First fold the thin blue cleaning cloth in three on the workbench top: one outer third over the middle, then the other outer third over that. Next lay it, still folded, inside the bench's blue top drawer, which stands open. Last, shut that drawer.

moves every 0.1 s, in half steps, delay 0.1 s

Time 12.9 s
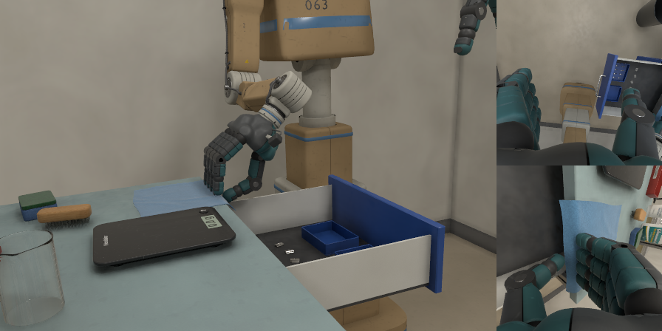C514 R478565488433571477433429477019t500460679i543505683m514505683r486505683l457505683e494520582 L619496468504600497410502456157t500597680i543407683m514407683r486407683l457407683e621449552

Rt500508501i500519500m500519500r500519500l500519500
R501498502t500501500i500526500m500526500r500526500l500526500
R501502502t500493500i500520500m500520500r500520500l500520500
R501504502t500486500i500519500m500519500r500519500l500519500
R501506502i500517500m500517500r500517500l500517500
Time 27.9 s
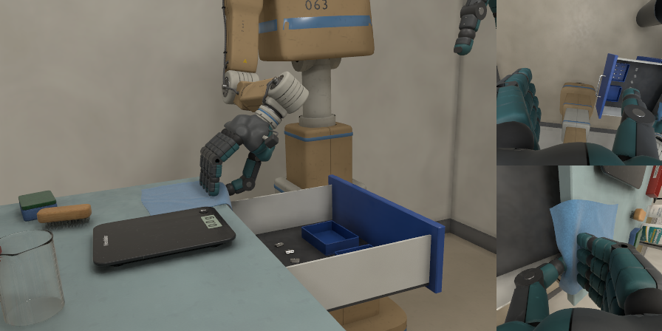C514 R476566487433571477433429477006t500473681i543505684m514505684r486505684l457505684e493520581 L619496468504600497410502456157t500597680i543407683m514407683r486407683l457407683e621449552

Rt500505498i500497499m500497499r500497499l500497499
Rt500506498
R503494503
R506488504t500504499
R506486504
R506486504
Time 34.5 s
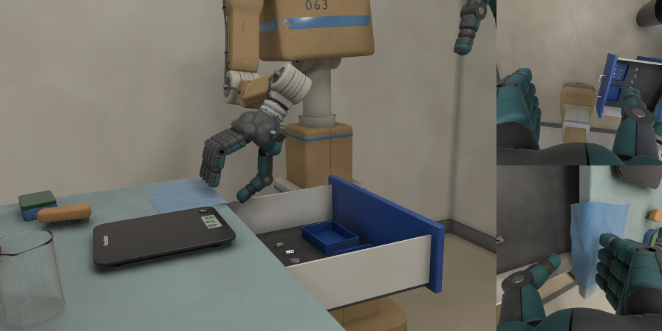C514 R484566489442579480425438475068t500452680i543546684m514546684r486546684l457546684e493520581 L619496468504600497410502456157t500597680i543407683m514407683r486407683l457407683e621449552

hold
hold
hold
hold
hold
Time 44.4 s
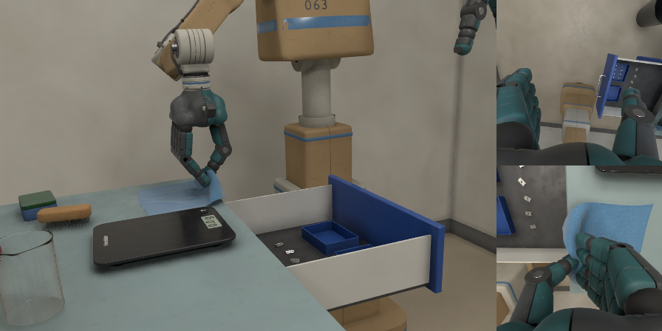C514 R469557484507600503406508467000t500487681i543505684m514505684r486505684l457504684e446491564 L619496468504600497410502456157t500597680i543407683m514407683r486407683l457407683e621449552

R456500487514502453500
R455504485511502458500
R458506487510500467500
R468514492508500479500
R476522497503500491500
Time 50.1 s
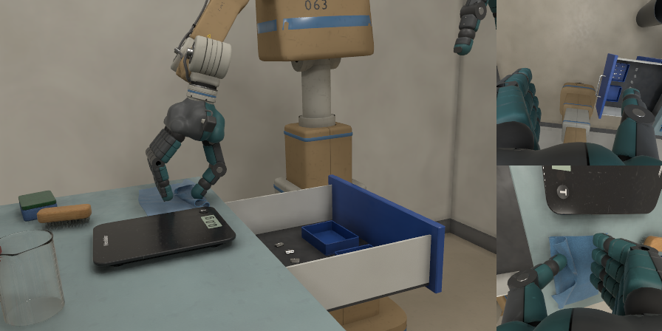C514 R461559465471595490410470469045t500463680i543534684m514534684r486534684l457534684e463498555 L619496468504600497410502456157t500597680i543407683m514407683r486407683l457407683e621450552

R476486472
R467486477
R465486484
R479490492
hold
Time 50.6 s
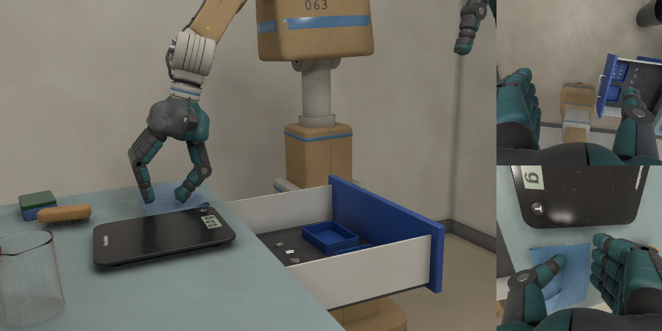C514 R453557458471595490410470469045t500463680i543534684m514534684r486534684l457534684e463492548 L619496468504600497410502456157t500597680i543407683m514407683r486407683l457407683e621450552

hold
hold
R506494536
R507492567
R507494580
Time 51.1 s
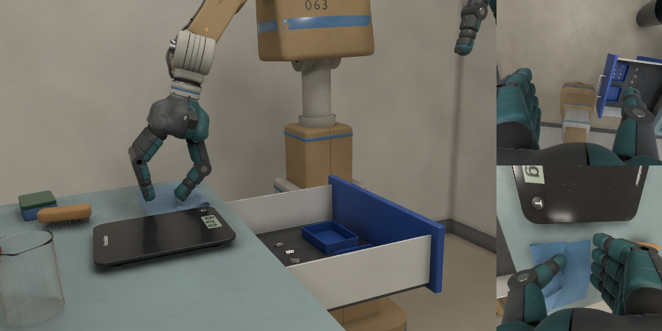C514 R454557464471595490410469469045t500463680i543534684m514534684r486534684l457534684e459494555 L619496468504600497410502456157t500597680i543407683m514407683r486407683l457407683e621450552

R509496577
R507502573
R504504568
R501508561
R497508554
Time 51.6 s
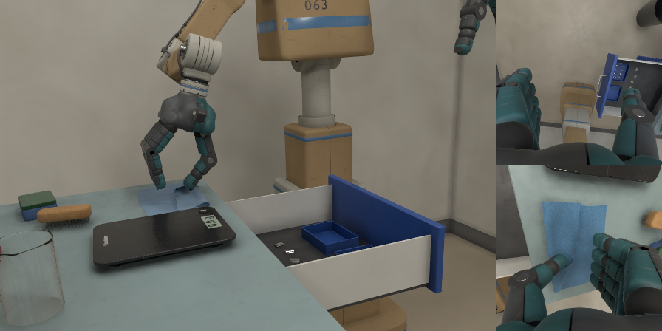C514 R455558482471595489410469469045t500463680i543534684m514534684r486534684l457534684e450498570 L619496468504600497410502456157t500597680i543407683m514407683r486407683l457407683e621449552

R495504548
R492500545
R489498542
R485496539
R478494535
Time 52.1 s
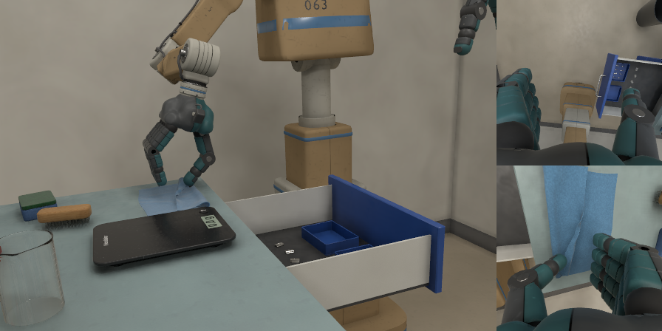C514 R452559493471595489410469469045t500463680i543534684m514534684r486534684l457534684e443497580 L619496468504600497410502456157t500597680i543407683m514407683r486407683l457407683e621449552

R471492526
R465490516
R462488506
R461488498
R465488497
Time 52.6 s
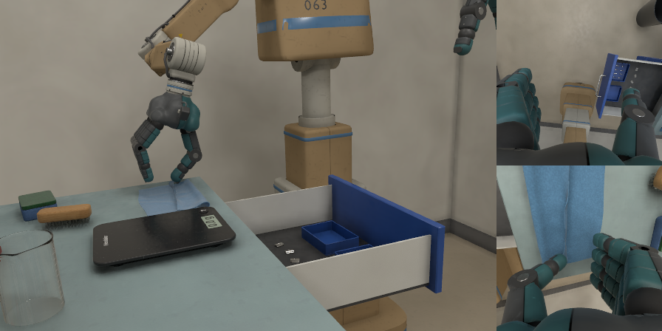C514 R443558496471595490410469469045t500463680i543534684m514534684r486534684l457534684e435489582 L619496468504600497410502456157t500597680i543407683m514407683r486407683l457407683e621449552

R478490499
hold
hold
hold
hold
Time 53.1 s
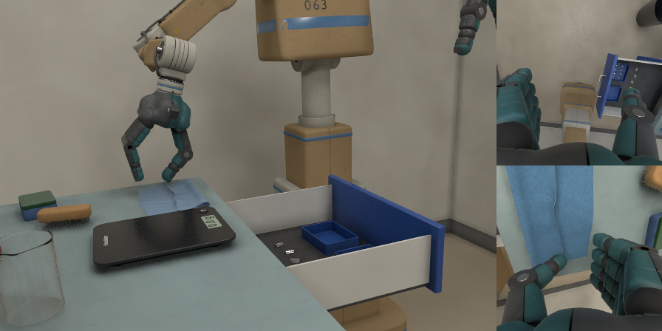C514 R440557496471595490410469469045t500463680i543534684m514534684r486534684l457534684e433487582 L619496468504600497410502456157t500597680i543407683m514407683r486407683l457407683e621449552

hold
R511486490503500495500
R524478477504500488500
R535482465508500474500
R539492460513500462500
R542496455515500455500
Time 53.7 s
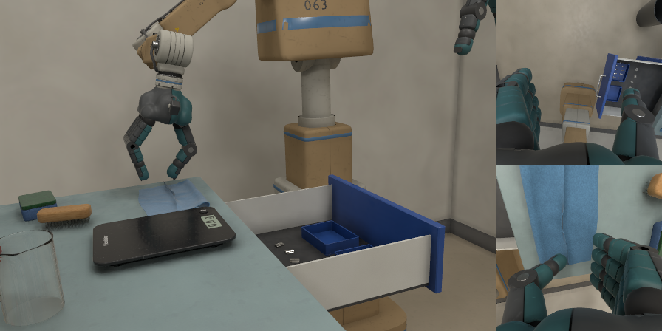C514 R446555490485599495407484468045t500463680i543534684m514534684r486534684l457534684e435485573 L619496468504600497410502456157t500597680i543407683m514407683r486407683l457407683e621449552

R542502455515500457500
R537514465511500469500
R528526476503500484500
R516534492500500494500
R505532503
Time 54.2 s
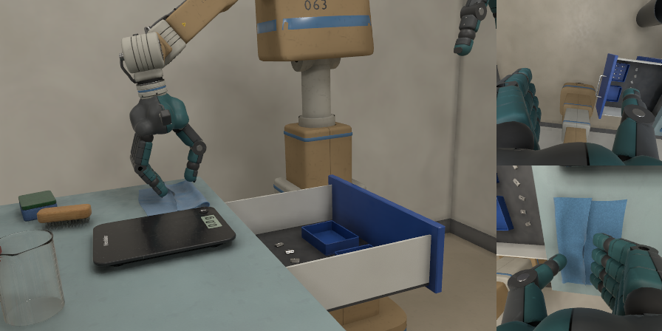C514 R455559480513599505406514468045t500463680i543534684m514534684r486534684l457534684e443486561 L619496468504600497410502456157t500597680i543407683m514407683r486407683l457407683e621450552

R501518504
R500510506
hold
hold
R497506511502478499500
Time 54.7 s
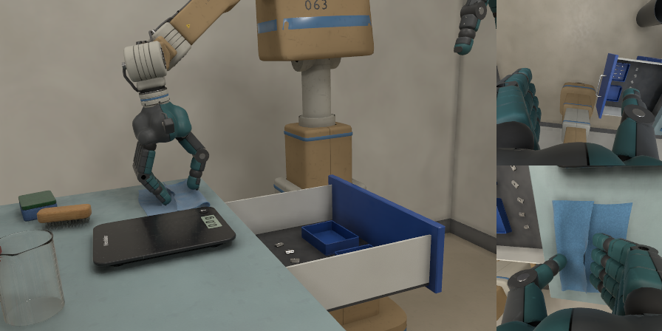C514 R455562479513599504406513468044t500463680i543533683m514533683r486533683l457533683e445487560 L619496469504600497410502456157t500597680i543407683m514407683r486407683l457407683e621449552

R495504516502456499500i500502501m500502501r500502501l500502501
R494502519501448497500
R494502521503446497500i500502501m500503501r500502501l500502501
R492502521504446499500i500502500r500502500l500502500
R494504519502446499500i500502500m500502500
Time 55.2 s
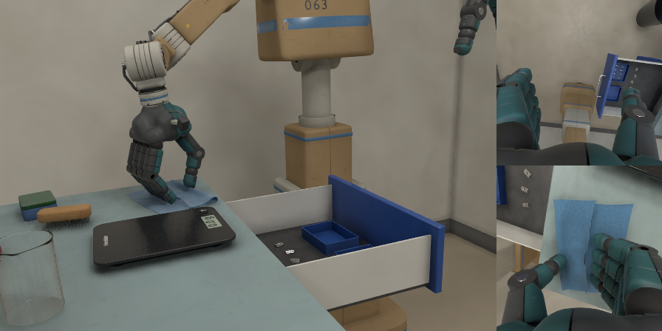C514 R454562482510599508427513433045t500463680i543534684m514534684r486534684l457534684e445487560 L619496468504600497410502456157t500597680i543407683m514407683r486407683l457407683e621449552

R491504518502446499500
R491504518504448499500
R490502516504448499500
R490502514502446499500
R491504511503446501500
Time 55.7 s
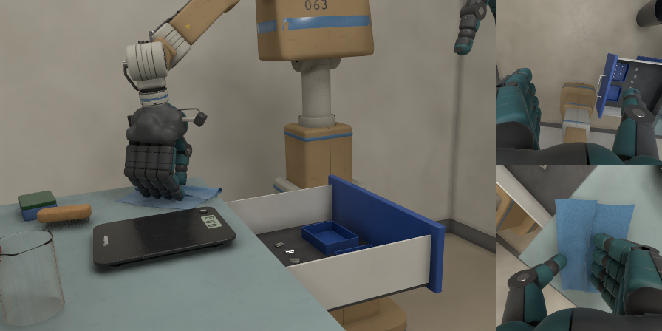C514 R451562485505599512467513406046t500463680i543535683m514535683r486535683l457535683e445488561 L619496468504600497410502456157t500597680i543407683m514407683r486407683l457407683e621449552

R491502511503446501500
R493502511504446499500r500501501l500501501
R490502509504446501500
R492504507503446501500
R494504506502448499500i500501501m500501501
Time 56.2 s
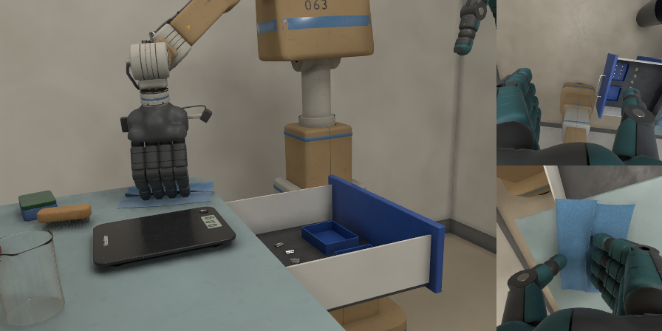C514 R448562486498599513516513402046t500463680i543535683m514535683r486535683l457535683e445488561 L619496468504600497410502456157t500597680i543407683m514407683r486407683l457407683e621449552

R496504506503448501500
R495504504503446501500r500501501l500501501
R497504503503446501500
R496504501503446501500
R498504501503446501500i500501500m500501500r500501500l500501500
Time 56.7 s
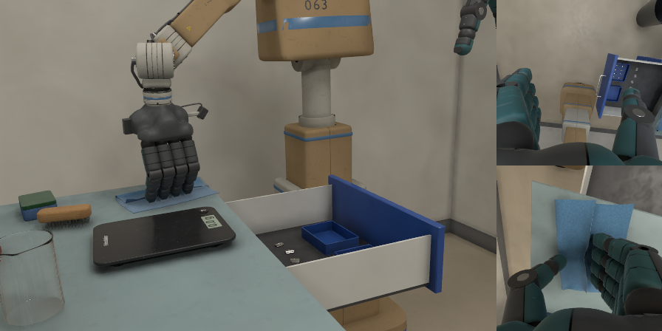C514 R447562485492599510561513422046t500463680i543534684m514534684r486534684l457534684e445489562 L619496468504600497410502456157t500597680i543407683m514407683r486407683l457407683e621449552

R500504500503446501500
R502504499503446501500
R506504498501448502500
R508504497501448502500
R508502497503446501500
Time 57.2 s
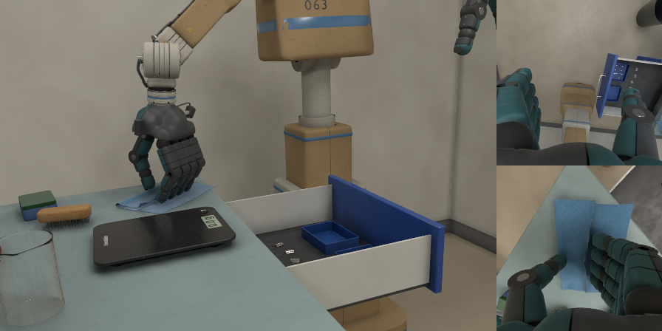C514 R447562483488599505591513460045t500463680i543534683m514534683r486534683l457534683e446490563 L619496468504600497410502456157t500597680i543407683m514407683r486407683l457407683e621449552

R509504497503446501500
R511504496501446502500m500502500r500502500l500502500
R514502498501446502500
R516502497501446502500
R518502496501446502500m500503501l500503501
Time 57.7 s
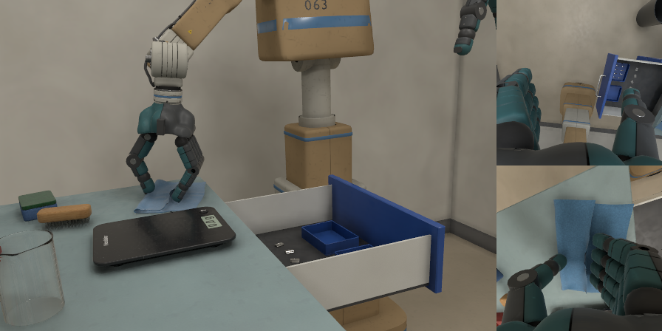C514 R450562480487599498599513509045t500463680i543534683m514534683r486534683l457534683e446492565 L619496468504600497410502456157t500597680i543407683m514407683r486407683l457407683e621449552

R516502499501450502500r500502501
R511502501501470502500
R504504505501490502500r500502501
hold
R500504506
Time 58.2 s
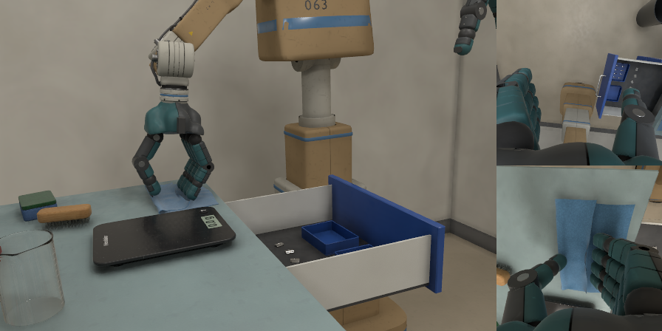C514 R453562479488599495592513537046t500463680i543534684m514534684r486534684l457534684e447493565 L619496468504600497410502456157t500597680i543407683m514407683r486407683l457407683e621449552

R502504506
R511504509
R521504514501502502500
R527504517
R529502518501502502500
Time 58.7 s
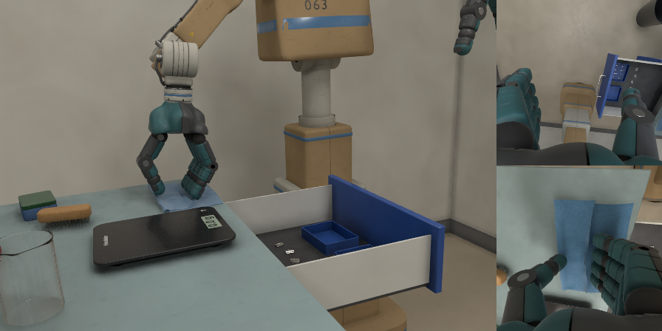C514 R457562480488599495592513536046t500463680i543534684m514534684r486534684l457534684e448494566 L619496468504600497410502456157t500597680i543407683m514407683r486407683l457407683e621449552

R527502517501504502500
R521502514
R514500510
R506496506
R502480506r500502500
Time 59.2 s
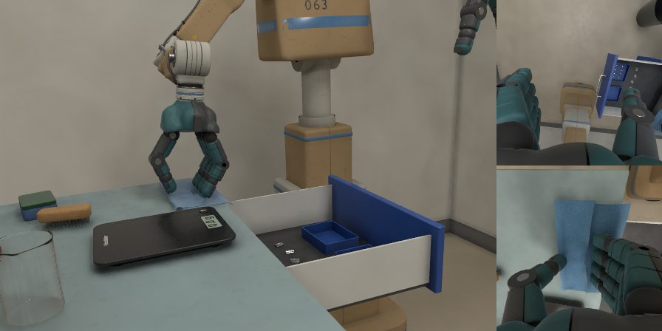C514 R461562482488599495593513535046t500463680i543535684m514535684r486535684l457535684e449496567 L619496468504600497410502456157t500597680i543407683m514407683r486407683l457407683e621449552

R499462504499502503500m500501500
R498456507499514503500i500499500m500499500r500499500l500500499
R499466509501522502500l500499500
R500480506500516500500
R501490504500506500500
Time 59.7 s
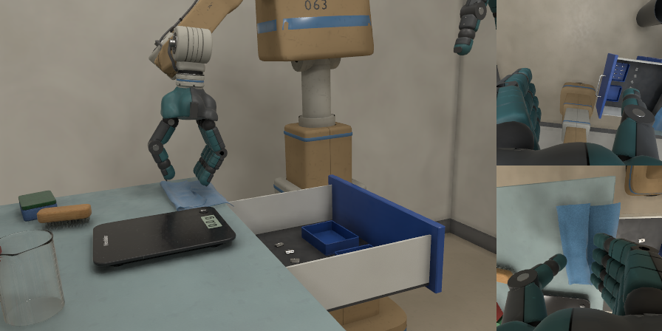C514 R461555483487599496596514525046t500463680i543535684m514535684r486535684l457535684e447493566 L619496468504600497410502456157t500597680i543407683m514407683r486407683l457407683e621449552

hold
hold
R501496510499530498500t500497501i500502500m500502500r500502500l500502500
R502494518499560498500t500491501i500508500m500508500r500508500l500508500
R503492522499570498500t500488501i500511500m500511500r500511500l500511500
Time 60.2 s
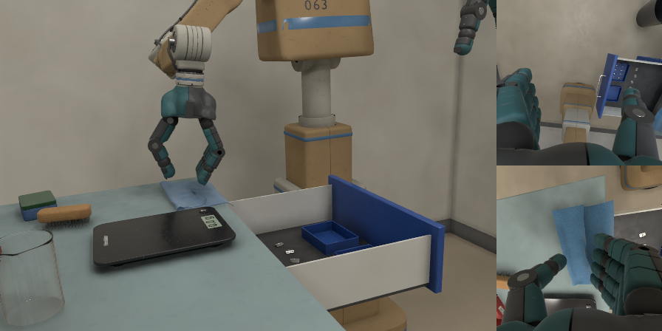C514 R461554485487599499599513502050t500461681i543537684m514537684r486537684l457537684e446493566 L619496468504600497410502456157t500597680i543407683m514407683r486407683l457407683e621449552

R505492522499570498500t500490500
R505494522499570496500
R506494519499570496500
R506492519496568495500
R511492520494568494500
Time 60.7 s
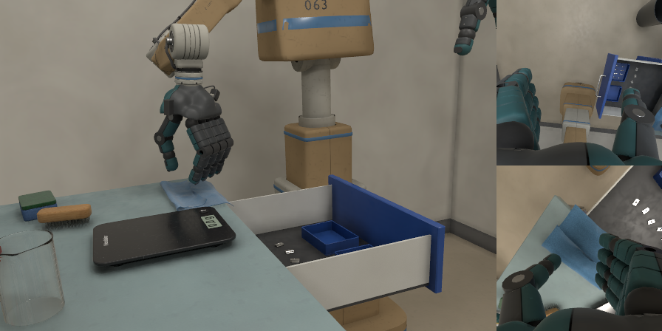C514 R463553489492600505580509441068t500451681i543545684m514545684r486545684l457545684e444491567 L619496468504600497410502456157t500597680i543407683m514407683r486407683l457407683e621449552

R515494518492568494500
R516494516492570494500
R518494515491570492500
R521496512489568493500
R523496511484566497500
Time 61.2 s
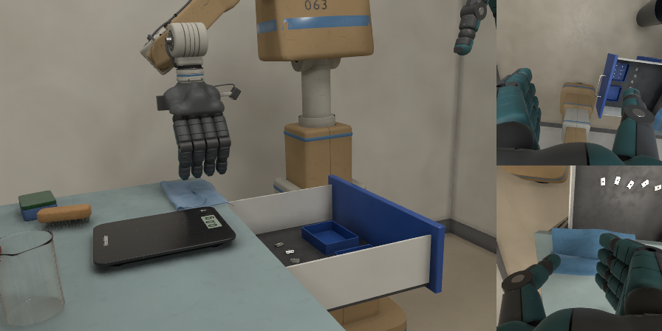C514 R467553493499600500534500406069t500451681i543545684m514545684r486545684l457545684e440490572 L619496468504600497410502456157t500597680i543407683m514407683r486407683l457407683e621449552

R524496509479566501500
R523498507480566502500
R525500504480566502500
R524502503478566503500
R523506501477566506500
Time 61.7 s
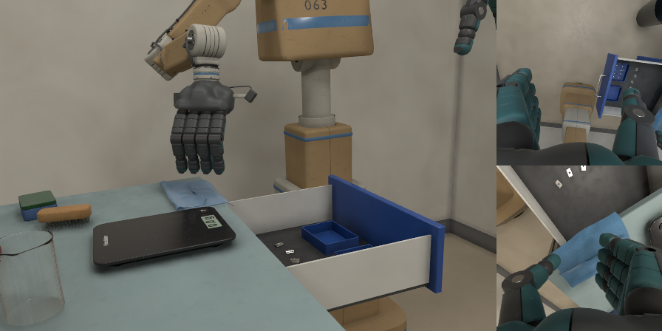C514 R473554493491598482466480408069t500451681i543545684m514545684r486545684l457545684e443497581 L619496468504600497410502456157t500597680i543407683m514407683r486407683l457407683e621449552

R523512499475562514500
R523516494475558525500
R523522494474558530500
R523524492475558532500
R518524492475558533500
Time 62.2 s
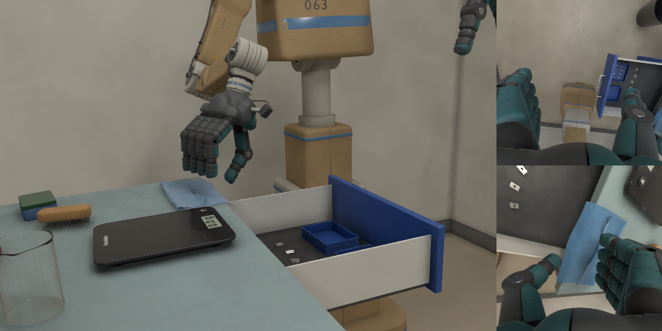C514 R478559491459588474430452447069t500451681i543546684m514546684r486546684l457546684e473516585 L619496468504600497410502456157t500597680i543407683m514407683r486407683l457407683e621449552

R514524491475554533500
R503532491480538530500
R490538489487518523500
R473528490492506515500
R467512490
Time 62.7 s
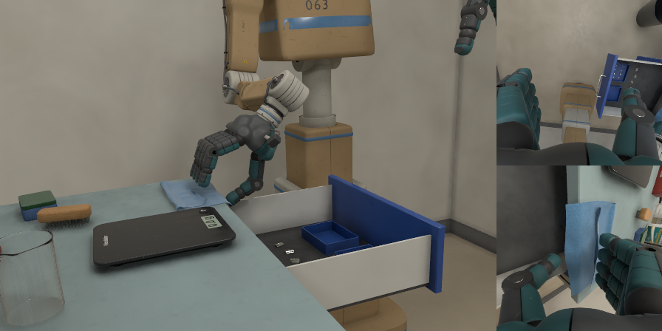C514 R477568488434571478432430477069t500451681i543546684m514546684r486546684l457546684e493520582 L619496468504600497410502456157t500597680i543407683m514407683r486407683l457407683e621449552

R472496492499498503500
R482488497
R492478501
R498470501
R501468502
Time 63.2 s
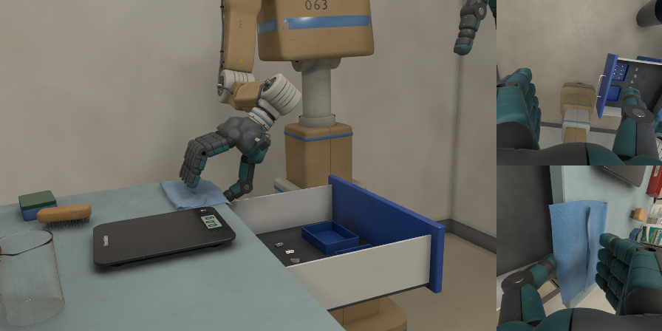C514 R472565486433571477433429477069t500450681i543546684m514546684r486546684l457546684e489519581 L619496468504600497410502456157t500597680i543407683m514407683r486407683l457407683e621449552

R501468502
R501468504
R503470501t500501500
R501480504
hold
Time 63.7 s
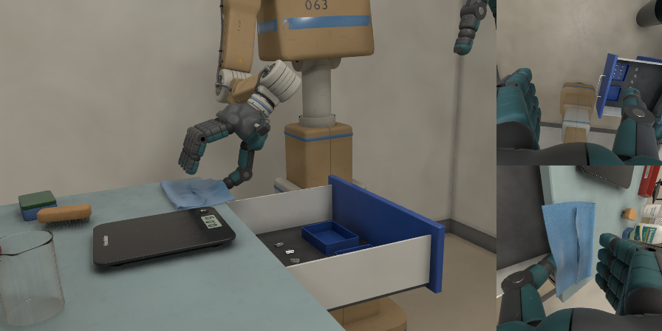C514 R472558486433571477433429477069t500451681i543546684m514546684r486546684l457546684e488519580 L619496468504600497410502456157t500597680i543407683m514407683r486407683l457407683e621449552

hold
hold
hold
R505498503t500505500i500495500m500495500r500495500l500495500
R505500503
R506502504t500505500i500494500m500494500r500494500l500494500
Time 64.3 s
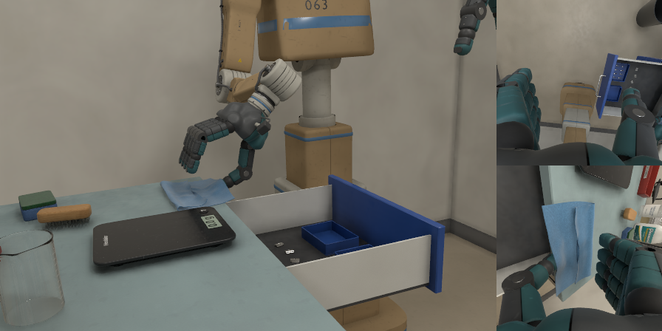C514 R473559486433571477433429477064t500453681i543543684m514543684r486543684l457543684e488519580 L619496468504600497410502456157t500597680i543407683m514407683r486407683l457407683e621449552

R506502504t500505500i500494500m500494500r500494500l500494500
R506502504t500505500i500494500m500494500r500494500l500494500
R506500504t500506500i500494500m500494500r500494500l500494500
R508500504t500506500i500494500m500494500r500494500l500494500
R508502504t500506500i500494500m500494500r500494500l500494500
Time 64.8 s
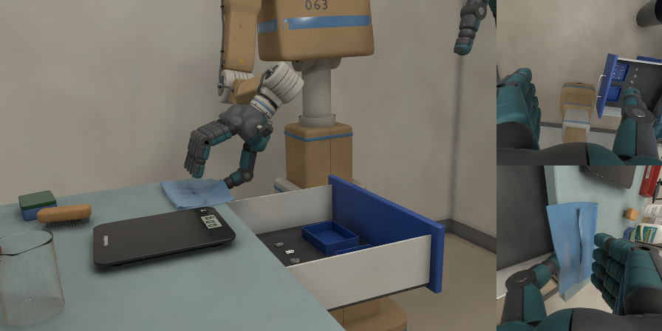C514 R474560487433571477433429477051t500459681i543535684m514535684r486535684l457535684e489519581 L619496468504600497410502456157t500597680i543407683m514407683r486407683l457407683e621449552

R506502504t500506500i500494500m500494500r500494500l500494500
R506500504t500506500i500494500m500494500r500494500l500494500
R506500504t500506500i500494500m500494500r500494500l500494500
R506502504t500506500i500494500m500494500r500494500l500494500
R506502504t500506500i500494500m500494500r500494500l500494500
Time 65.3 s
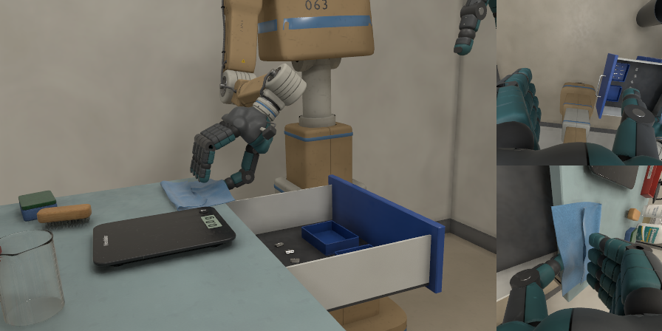C514 R475561487433571477433429477035t500466681i543526684m514526684r486526684l457526684e491519581 L619496468504600497410502456157t500597680i543407683m514407683r486407683l457407683e621449552

R506500504t500506500i500494500m500494500r500494500l500494500
R504500505t500506500i500494500m500494500r500494500l500494500
R504500505t500506500i500494500m500494500r500494500l500494500
Rt500506500i500494500m500494500r500494500l500494500
R503498503t500506500i500494500m500494500r500494500l500494500
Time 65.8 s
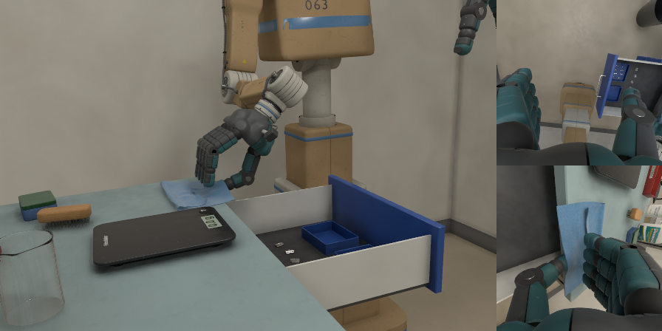C514 R476562488433571477433429477017t500474681i543516684m514516684r486516684l457516684e492520582 L619496468504600497410502456157t500597680i543407683m514407683r486407683l457407683e621449552

R505498503t500506500i500494500m500494500r500494500l500494500
R505498503t500506500i500494500m500494500r500494500l500494500
R503498503t500506500i500494500m500494500r500494500l500494500
R503500503t500506500i500494500m500494500r500494500l500494500
Rt500506500i500494500m500494500r500494500l500494500
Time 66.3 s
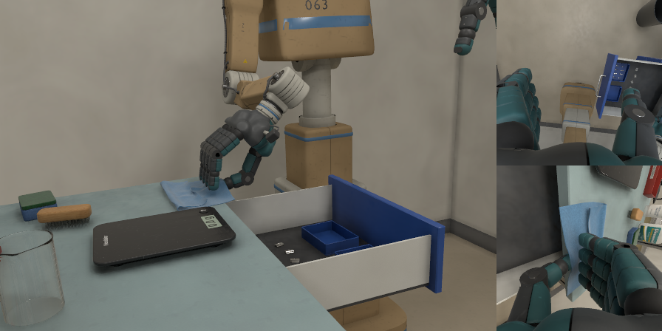C514 R477563488433571477433429477000t500482681i543508684m514508684r486508684l457508684e493520582 L619496468504600497410502456157t500597680i543407683m514407683r486407683l457407683e621449552

R501498504t500506500
Rt500503499
Rt500507497i500497498m500497498r500497498l500497498
hold
hold
Ri500497499m500497499r500497499l500497499
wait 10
R496482501506500481500
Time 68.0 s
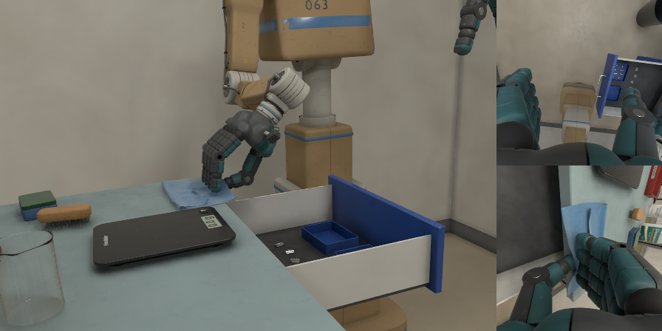C514 R477563488433571477433429477000t500484681i543504684m514504684r486504684l457504684e493520582 L619496468504600497410502456157t500597680i543407683m514407683r486407683l457407683e621449552

R492470501513500462500
R489466497515500455500
R486472496517500455500t500508498i500496499m500496499r500496499l500496499
R485476494518500452500t500509497
R484482495518500452500i500496498m500496498r500496498l500496498
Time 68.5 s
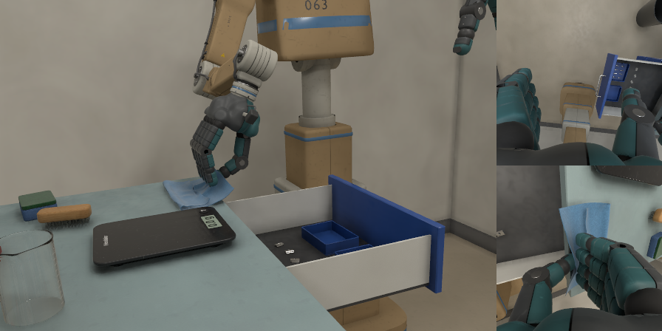C514 R474558487465593488412463470000t500484681i543504684m514504684r486504684l457504684e467510572 L619496468504600497410502456157t500597680i543407683m514407683r486407683l457407683e621449552

R480484496518500452500t500510496
R480486496518500452500t500511496i500496498m500496498l500496498
R477486495516500453500i500495498m500495498r500495498l500495498
R477490493515500451500t500512495
R468494492515500451500
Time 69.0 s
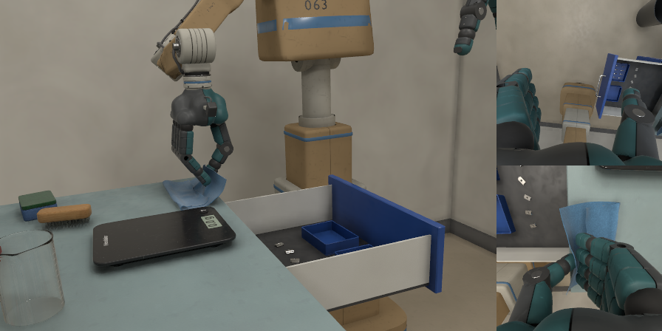C514 R469556485507600503406507467000t500484681i543504684m514504684r486504684l457504684e445491565 L619496468504600497410502456157t500597680i543407683m514407683r486407683l457407683e621449552

R460498488516502453500t500513494i500494497m500494497r500494497l500494497
R458502487513502458500t500514494
R462504487510500465500
R470514491505500477500t500515494i500493497m500493497r500493497
R477520495501500491500l500493497
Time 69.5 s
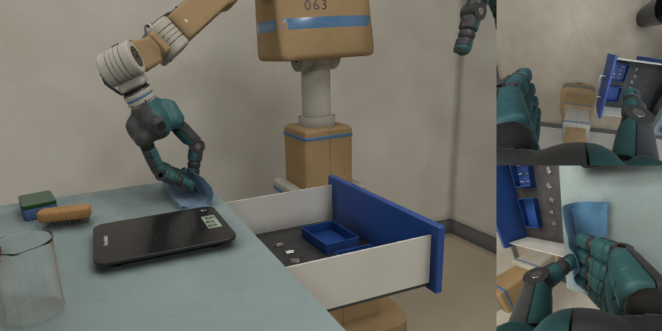C514 R459559481541590514415543471000t500485681i543504684m514504684r486504684l457504684e446482554 L619496468504600497410502456157t500597680i543407683m514407683r486407683l457407683e621450552

R488516502t500516493
R497502503499500503500t500517493
Rt500517492m500492496r500492496
Rt500518491i500492496l500492496
R502496506t500519491
